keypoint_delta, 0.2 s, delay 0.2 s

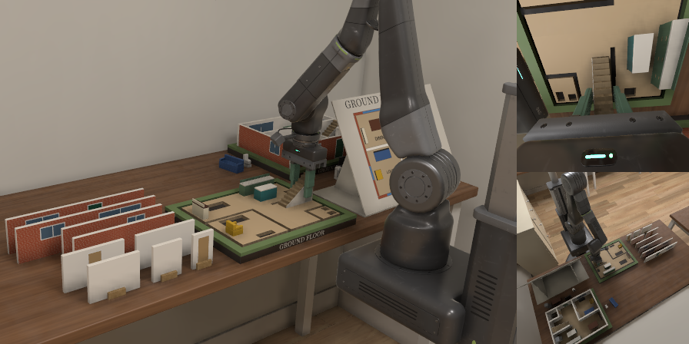R 141 603 1519, 0 100 0, -65 0 76, 38. Base. Camera 1460, 2 35 94, 100 -6 0

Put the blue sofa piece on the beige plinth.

R499436500499500499499500499 B500500500
